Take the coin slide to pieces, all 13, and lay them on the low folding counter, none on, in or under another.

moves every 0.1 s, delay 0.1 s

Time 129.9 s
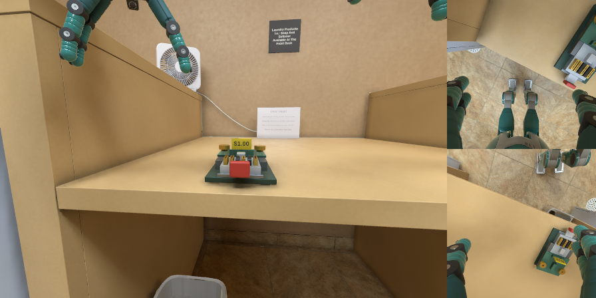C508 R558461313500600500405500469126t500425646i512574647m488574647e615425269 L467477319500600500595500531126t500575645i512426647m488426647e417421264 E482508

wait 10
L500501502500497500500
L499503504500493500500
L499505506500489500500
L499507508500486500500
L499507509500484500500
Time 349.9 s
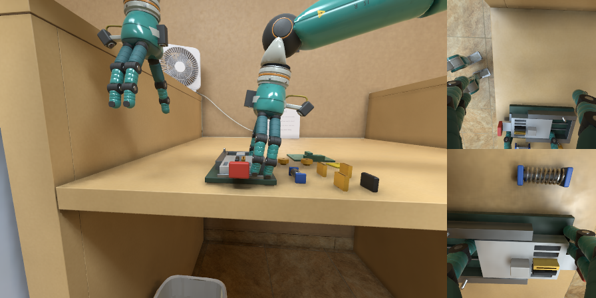C508 R517520340483598502497501400110t500435646i512561647m488564646e595448310 L464491337500600500512500599126t500575645i512426647m488426647e427427272 E482508

Rt500530502i500480502m500475503
Rt500531500i500483500m500471501
Rt500531499i500488500m500469501
Rt500529499i500494500
Rt500522500i500503500m500477502
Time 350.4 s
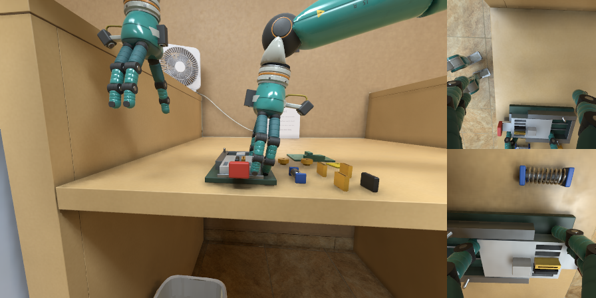C508 R517519340483599502496501400098t500440647i512545648m488565646e594448310 L464492337500600500512500599126t500575645i512426647m488426647e427427272 E482508

Rt500514501i500509500m500482502
R500499498t500508501i500514499m500487502
R500497497t500505501i500515499m500489502
R499495498t500503501i500509499m500490502
R499492499t500503500i500499500m500492501
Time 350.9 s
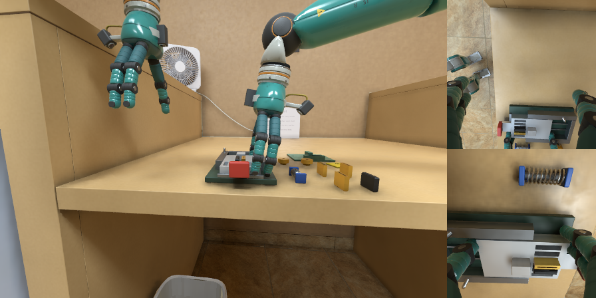C508 R517519340483599502496501400107t500437646i512558647m488565646e594448310 L464492337500600500512500599126t500575645i512426647m488426647e427427272 E482508

R500491500t500507501i500495500m500490501
R500492500t500513502i500491501m500486502
R500492500t500520502i500488501m500481502
R500492500t500519502
R500494500t500495498i500508499m500503499
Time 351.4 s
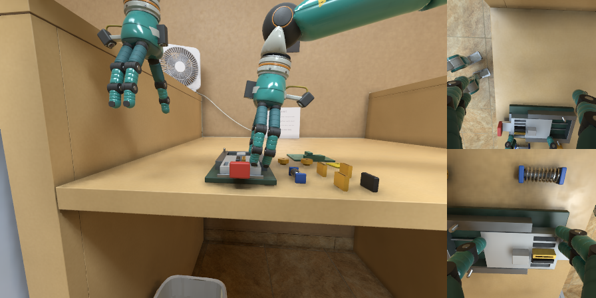C508 R517515340483598502497502400083t500450647i512549648m488552648e595447309 L464491337500600500512500599126t500575645i512426647m488426647e427426272 E482508

R500495501i500512499
R500495501
R500496500t500496499
R500497500
hold
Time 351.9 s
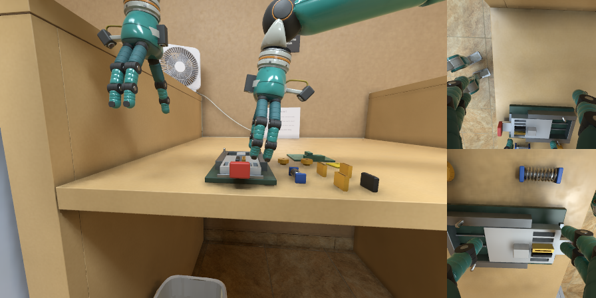C508 R517512340483598502497502400101t500440645i512558647m488559647e595446309 L464491337500600500512500599126t500575645i512426647m488426647e427427272 E482508

hold
hold
R499499499500501503500t500498500i500502500m500502500
R498497498500503506500t500497500i500503500m500503500
R497495497500504509500t500496500i500504500m500504500e512498492
R496495497500504511500
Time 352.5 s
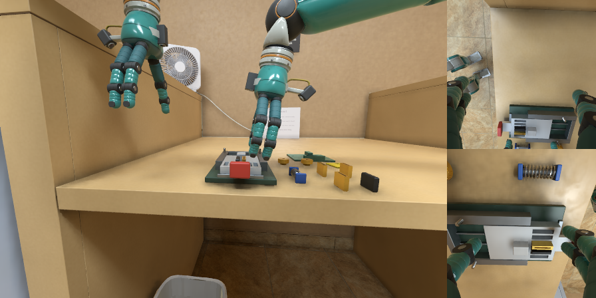C508 R516511340479598503494501400104t500439645i512560647m488560647e597446308 L464491337500600500512500599126t500575645i512426647m488426647e427427272 E482508

R496495497500504513500t500495500i500505500m500505500
R496497495500504514500t500497500i500503500m500503500
R496498495501503514500t500493500i500507500m500507500
R495500495502501513500t500498500i500502500m500502500
R496501495502500512500t500494500i500506500m500506500
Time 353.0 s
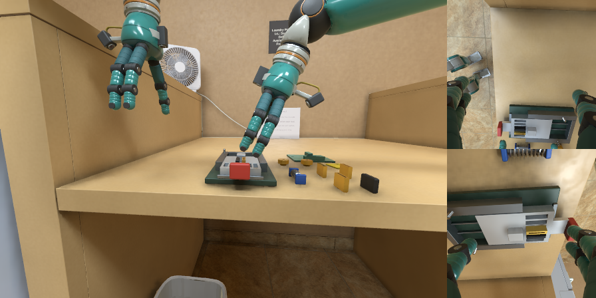C509 R513508339457590505487500401118t500432645i512567647m488567647e606446304 L464490338500600500512500599126t500575645i512426647m488426647e428425273 E482508

R497501496501499510500t500498500i500502500m500502500
R498501497501500508500t500495500i500504500m500504500
R498501498501500506500
Rt500498500i500502500m500502500
R500500500
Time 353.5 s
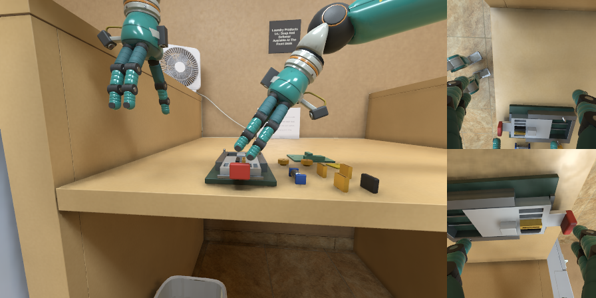C509 R511508337442581508488500401126t500425645i512573647m488573646e611448299 L464490338500600500512500599126t500575645i512426647m488426647e428425273 E482508

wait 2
Rt500499499i500502499m500502499
Rt500491496i500509496m500509496
Rt500482488i500519489m500519489
Rt500478484i500524485m500524485
Rt500482485i500520486m500520486
